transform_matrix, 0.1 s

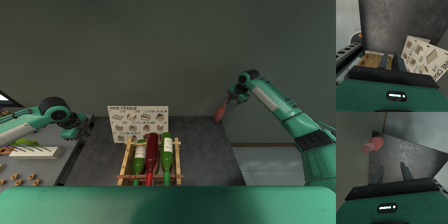R 647 -419 292, 0 0 -100, -90 -43 0, 49. L 402 399 320, 0 0 -100, 100 0 0, 23. Base. Head 0 49. Camera 135 -1 826, 65 0 -76, 0 -100 0
right matrix: 0.433 -0.901 -0.005 0.647 -0.901 -0.433 0.000 -0.419 -0.002 0.004 -1.000 0.292; gripper: 0.049
left matrix: -0.004 1.000 -0.004 0.402 1.000 0.004 -0.001 0.399 -0.001 -0.004 -1.000 0.320; gripper: 0.023
base: 0.000 0.000 0.000
head: -0.001 0.860

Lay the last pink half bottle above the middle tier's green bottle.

right matrix: 0.434 -0.901 -0.003 0.646 -0.901 -0.434 -0.001 -0.418 0.000 0.003 -1.000 0.292
left matrix: -0.004 1.000 -0.004 0.401 1.000 0.004 -0.003 0.399 -0.003 -0.004 -1.000 0.321
base: 0.033 -0.015 -0.002
head: 0.001 0.862
